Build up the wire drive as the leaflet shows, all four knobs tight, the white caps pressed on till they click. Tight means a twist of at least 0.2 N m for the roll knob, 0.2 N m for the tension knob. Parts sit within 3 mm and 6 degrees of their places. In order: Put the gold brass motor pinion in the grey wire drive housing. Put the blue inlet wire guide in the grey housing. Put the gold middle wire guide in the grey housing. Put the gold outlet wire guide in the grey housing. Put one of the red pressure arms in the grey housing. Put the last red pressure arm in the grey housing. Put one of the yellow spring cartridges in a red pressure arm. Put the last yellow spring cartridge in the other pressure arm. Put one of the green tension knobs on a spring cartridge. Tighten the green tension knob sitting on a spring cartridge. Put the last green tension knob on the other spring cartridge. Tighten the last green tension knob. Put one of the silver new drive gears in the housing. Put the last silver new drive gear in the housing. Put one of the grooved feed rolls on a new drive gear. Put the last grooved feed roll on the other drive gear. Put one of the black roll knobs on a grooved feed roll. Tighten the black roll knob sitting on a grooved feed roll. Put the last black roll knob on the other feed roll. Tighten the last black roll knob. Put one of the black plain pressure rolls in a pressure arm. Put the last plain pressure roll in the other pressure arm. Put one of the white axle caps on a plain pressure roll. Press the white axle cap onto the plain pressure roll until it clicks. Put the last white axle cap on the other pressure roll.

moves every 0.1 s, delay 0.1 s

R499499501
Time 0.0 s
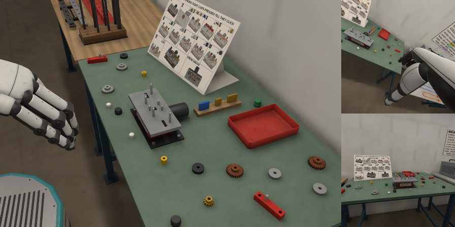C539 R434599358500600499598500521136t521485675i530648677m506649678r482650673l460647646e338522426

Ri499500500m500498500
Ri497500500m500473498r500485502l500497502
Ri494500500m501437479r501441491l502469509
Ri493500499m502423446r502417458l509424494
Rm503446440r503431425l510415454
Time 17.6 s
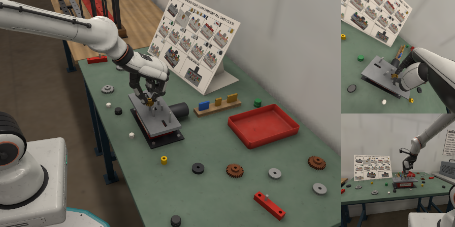C539 R485658464500600499592500538003t522549676i523582677m510564589r486561580l469559573e377556392

hold
hold
hold
R500500500
R499502500
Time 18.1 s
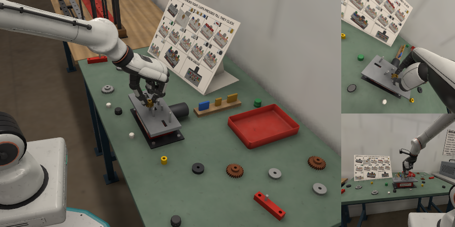C539 R485658464500600499593500538003t522549676i523582677m510564589r486561580l469559573e377556392

R499503500
R500502500
R500503499
R500503499
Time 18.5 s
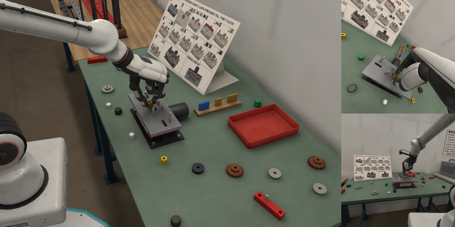C539 R485660465500600499592500538003t522549676i523582677m510564589r486561580l469559573e378556392

hold
R500501500
hold
hold
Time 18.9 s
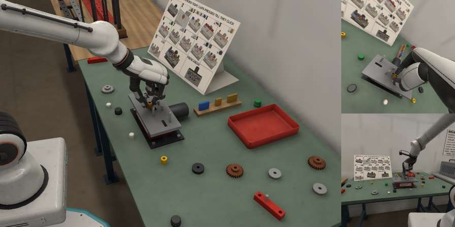C539 R485661465500600499593500538003t522549676i523582677m510564589r486561580l469559573e378556392

hold
R499500499
R499502499
R500503499
R500504499
R500504499
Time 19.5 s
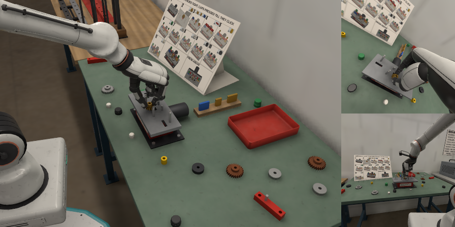C539 R485662465500600499592500538003t522549676i523582677m510564589r486561580l469559573e378555393

R500504498
R500503499
R500502499
hold
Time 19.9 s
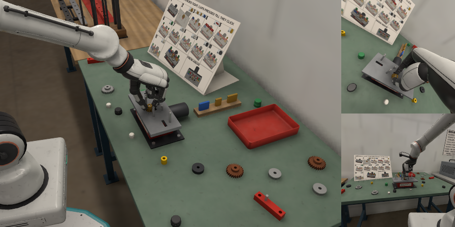C539 R485663464500600499592500538003t523549676i523582677m510564589r486561580l469559573e379555393

hold
Rt500508498i501493498
Rt500503499i500498499
Rt500499500i500501500
Rt500499500i500501500
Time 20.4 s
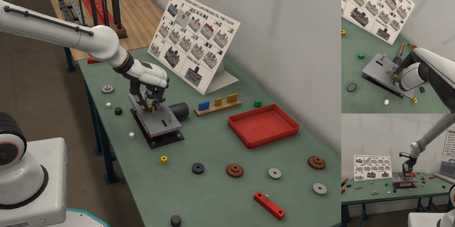C539 R485664464500600499592500538003t523548676i523582677m510564589r486561580l469559573e379555393

Rt500498500i500502500
Rt500498500i500502500
Rt500494500i499507500m500499502r500499502l500499502
Rt499492500i498512500m500500503r500500505l500500504
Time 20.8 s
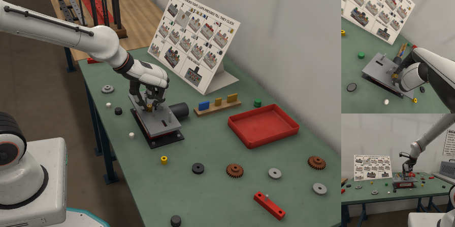C539 R485664464500600499593500538007t523546676i523584677m510564589r486561580l469559573e379555393

Rm499499510r500499506l501497507
Ri499505501m499499506r500499504l501499504
Rm500497507r500496506l502497505
Rm500498506r500497505l501498504
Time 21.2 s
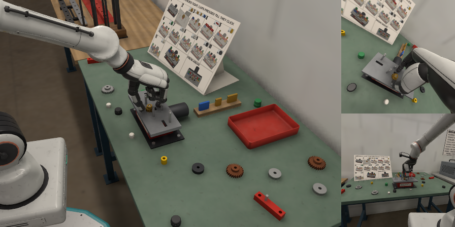C539 R485664464500600499593500538020t522538676i521597678m509562597r486560586l469557579e379555393

Rr500498505l501498504
Rr500500503l500500502
Rm500501502r500500503l500501502
hold
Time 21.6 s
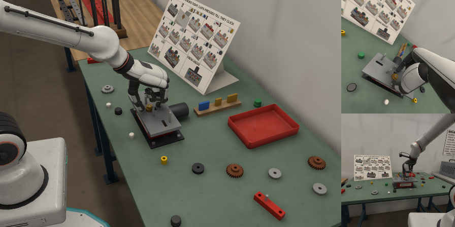C539 R485664464500600499593500538019t522538676i521597679m509559602r486557592l470555584e379555393

R500495499m500501502
R500490499m500501502
R500483500m499502502
R502479501
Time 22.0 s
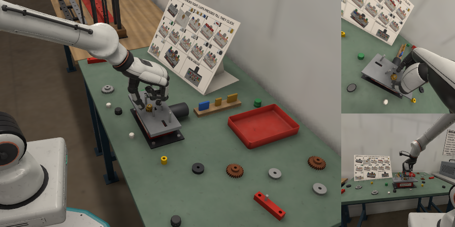C539 R485661464500600499593500538019t522538676i521596679m509561604r486557594l470556585e378555393

R510476504
R520477507500500500500t499497501i500502500
R529485510t499495501i500504500
R534494512500500499500t500496500
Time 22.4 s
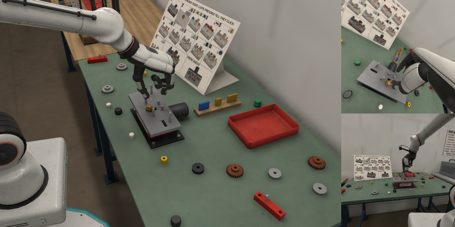C539 R491651467501600499593500538022t521536677i521597679m509562605r486557594l470556585e379555393

R535500513
R536501513
R537502513
R537502513501500498500
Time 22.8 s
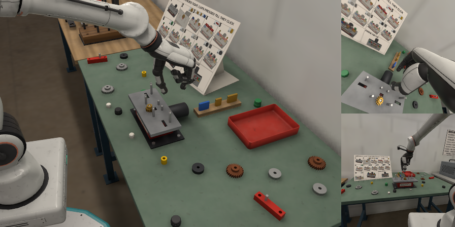C539 R507651472500600498593500538027t521533676i521600679m508562606r486557594l470556585e392554402

R536501513
R536501512
R535506512501500498500
R532512512
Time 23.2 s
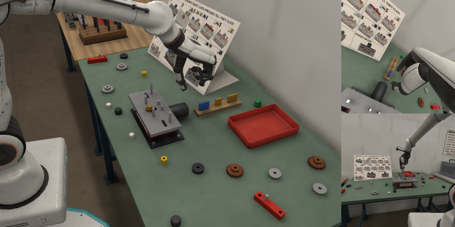C539 R523652478501600498592500538027t521533676i521600679m508562606r486557594l470556585e407556410

R524520509
R515527504
R506527500
R501523499
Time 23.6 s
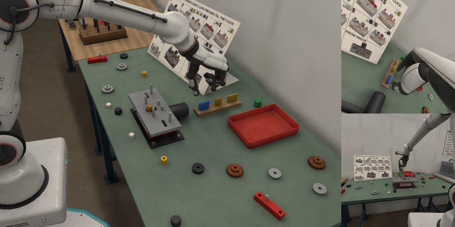C539 R533662482501600499592500538027t521533676i521600679m508562606r486557594l470556585e418560416

R500514499
R499509499
R499503498
R499500499501500499500
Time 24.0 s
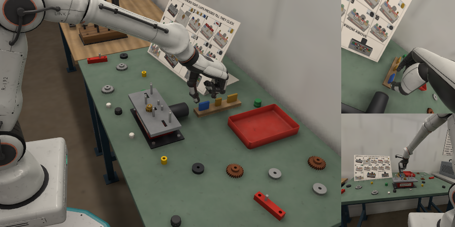C539 R533668482502600499592499538027t521533676i521600679m508562606r486557594l470556585e421561418

hold
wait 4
R499498498
hold
R499499499
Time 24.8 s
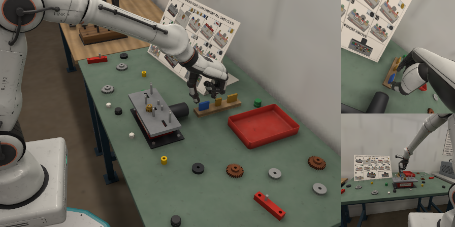C539 R533668482503600500592498538027t521533676i521600679m508562606r486557594l470556585e420561417

hold
hold
R498501499
R498503499
R499506500
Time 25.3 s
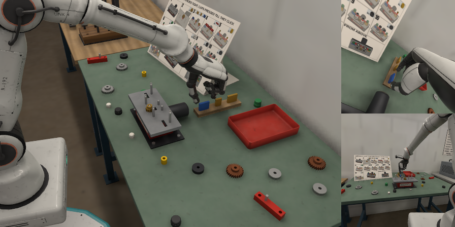C539 R533669482503600500592498538027t521533676i521600679m508562606r486557594l470556585e420561417

R499508500
R499510500
R499509500
R499506500
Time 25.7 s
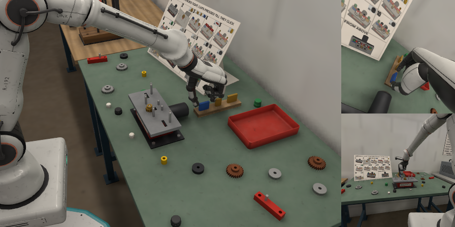C539 R533673482502600500592498538027t521533676i521600679m508562606r486557594l470556585e422562418

R499503499
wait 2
Ri500500499
hold
Rt500502501i500496500
Rt500504500
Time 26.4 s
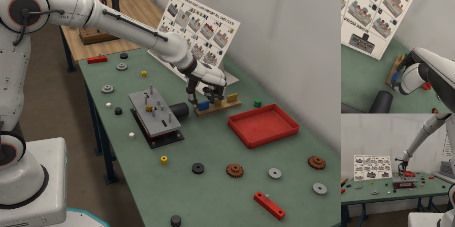C539 R533675482503600500592498538026t521533676i522599678m508562606r486557594l470556585e422562419

Rt500504500i500496500
Rt500505500i500494500
hold
Rt500501499i500498499
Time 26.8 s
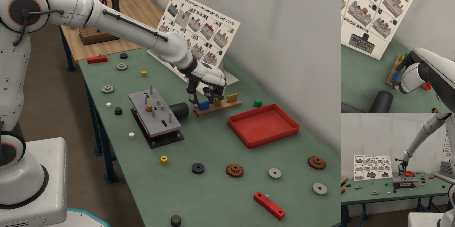C539 R533675482503600500592498538021t521537677i522596678m508562605r486557594l470556585e422562419

Rt500507498i500493498m500500497r500501497l500500498
Rt501513497i501488497m500499495r500500496l501500496
Rt501515497i501486497m500500495r500500496l501501496
Rt501515496i502486496m500500495r500500496l501501496
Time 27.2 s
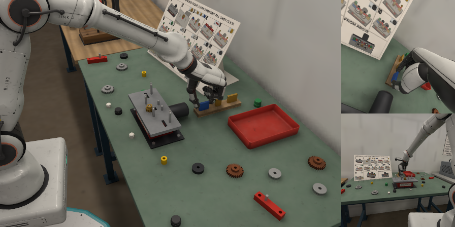C539 R533675482503600500592498538019t521538676i522594678m509562602r486557591l470556582e422562419

Ri502485496m500500496r500500496l501501496
Rt501515497m500500496r500500496
Rm500500496r500501496l500501497
Rm500500496r500501496l500501497
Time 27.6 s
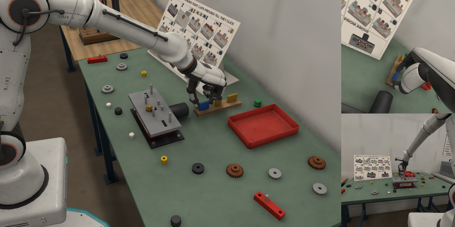C539 R533675482503600500592498538019t521538676i522594678m509562596r486557586l471557577e422562419

R499497499m500500496r499501496l500501497
R499496499m500500496r499501497l500501497
R500493499
R500491499m500501497r500502498l499501498
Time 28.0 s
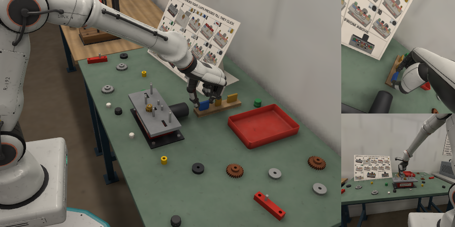C539 R532674482503600500592498538019t521538677i522594678m509562591r486558581l470559573e422562419

R500489499
R499487499
R499487499m500501500r499502499
R499488499
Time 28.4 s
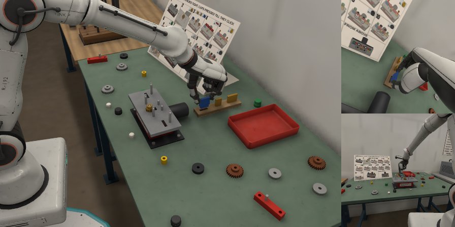C539 R533669482503600500592497538019t521538677i522594678m509563589r486560580l468559572e421561418

R499490499
R499491498
R499493499
R499495499
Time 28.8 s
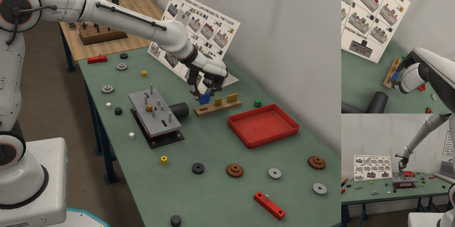C539 R533665482503600500592497538019t521538677i522594678m509564589r485561579l468559572e419560417

hold
R500498499
hold
hold
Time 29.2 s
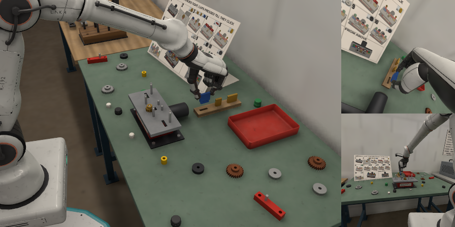C539 R533664482503600500592497538019t521538677i522594678m509564589r485561579l468559572e419560417

R499495499
R499489499
R499482499
R499476498
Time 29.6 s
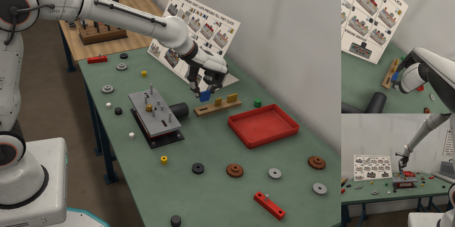C539 R533662482503600500592497538019t521538677i522594678m509564589r485561579l468559572e418560416

R498469499500499500500
R495467500500497500500
R489472500500491500500
R483480500500486500500
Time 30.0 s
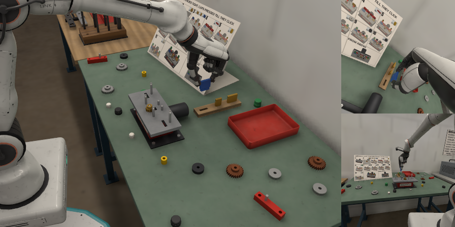C539 R531649482503600500591497542019t521538677i522594678m509564589r485561579l468559572e414559414

R480488500500483501500
R479494500500483501500
R480497499500483501500
R481497499500483501500
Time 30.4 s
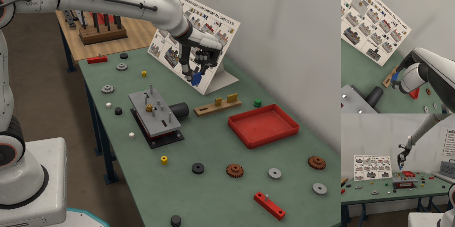C539 R523645483503600500578497563019t521538677i522594678m509564589r485561579l468559572e409557411

R481497499501483501500
R480498500501483501500
R480498500501483501500
R480497500500483501500
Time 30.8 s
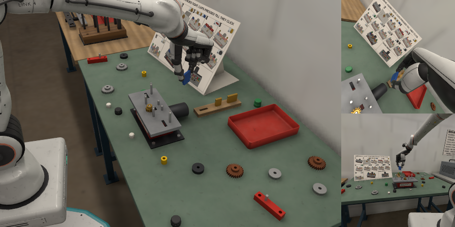C539 R514644483504600501559497581019t521538677i522594678m509564589r485561579l468559572e407556409

R480497499500483501500
R481498499500483502500
R481499499500483502500
R480500499500483501500
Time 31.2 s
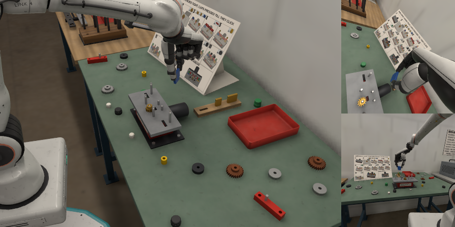C539 R506642484503600501536498593019t521538677i522594678m509564589r485561579l468559572e405556408

R479499499500483501500
R479498499500483502500
R481498500500483502500
R481498500500483502500
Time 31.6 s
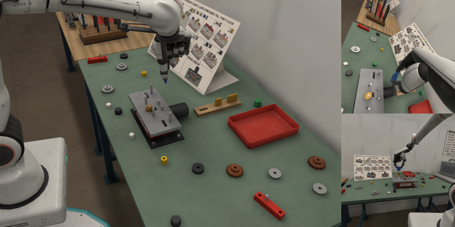C539 R497642484503600502511498599019t521538677i522594678m509564589r485561579l468559572e405556407

R480498501500483501500
R480499501500483501500
R480499500500483502500
R481500500500483502500
